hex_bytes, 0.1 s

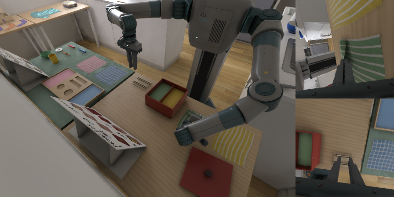R -106 533 748, -1 100 0, -79 -1 61, 25. L 274 695 456, 52 53 67, -31 85 -42, 2. Base. Camera 722, -2 75 67, 100 3 0

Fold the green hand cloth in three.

800800800800800800CCF7F97FB7F88017FA80BDE6800800800
